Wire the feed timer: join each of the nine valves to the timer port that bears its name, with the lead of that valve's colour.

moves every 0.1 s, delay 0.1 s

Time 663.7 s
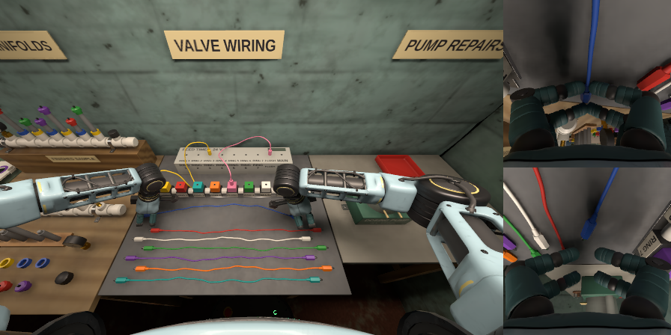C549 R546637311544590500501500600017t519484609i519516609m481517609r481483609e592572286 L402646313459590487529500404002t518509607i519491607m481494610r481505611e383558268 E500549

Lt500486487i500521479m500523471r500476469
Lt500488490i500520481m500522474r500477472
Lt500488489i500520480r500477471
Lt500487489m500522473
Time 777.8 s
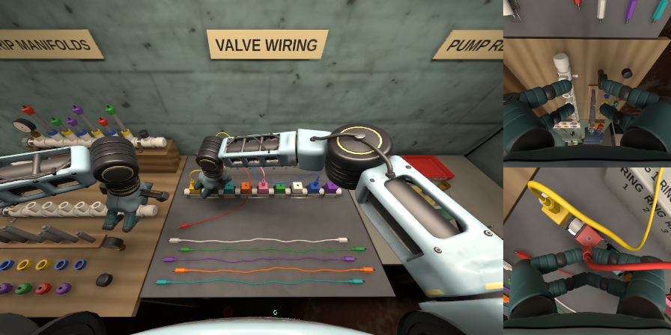C549 R465625332482596521574499568006t519490607i519511608m481504606r481495606e545552297 L417607298466594499501500400034t519525609i519475610m481475609r481525610e377541253 E500549

hold
hold
R500500501
R499501504
R497502507501499500500
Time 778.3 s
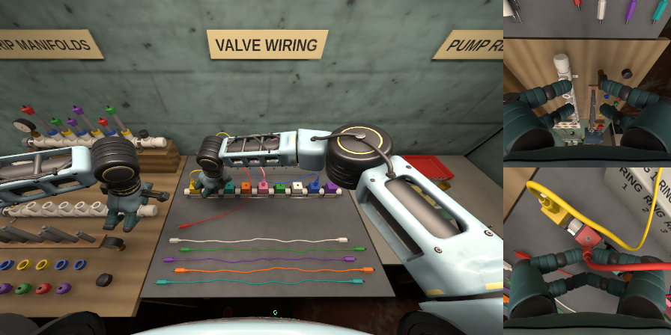C549 R465625332482596521574499568006t519490607i519511608m481504606r481495606e545552297 L417607298466594499501500400034t519525609i519475610m481475609r481525610e377541253 E500549

R496504508
R496506507
R498508504
R499509501
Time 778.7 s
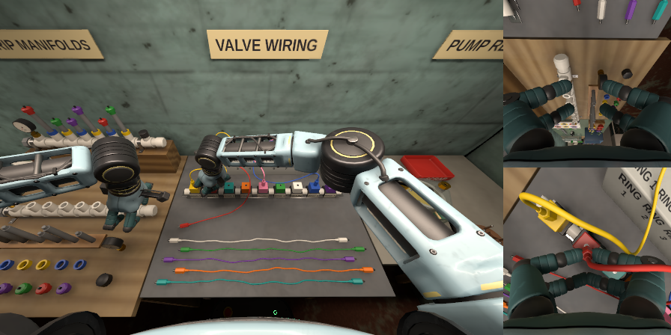C549 R463627335482596521573498568006t519490607i519511608m481504606r481495606e542554296 L417607298466594499501500400034t519525609i519475610m481475609r481525610e377541253 E500549

R500509500
R501508499
R501508499
hold
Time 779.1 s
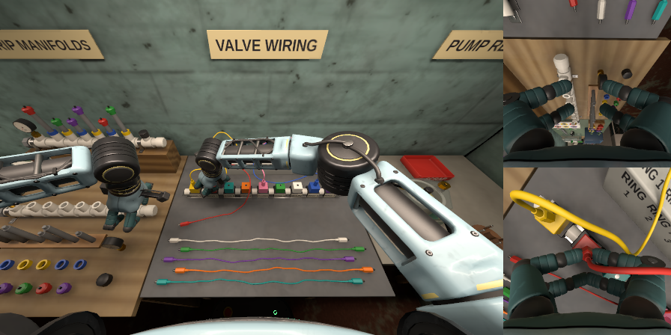C549 R463629335482596521573498568005t519490607i519511607m481504606r481495606e542556297 L417607298465594499501500400034t519525609i519475610m481475609r481525610e377541253 E500549

hold
hold
R502507500e497501499
R502510499
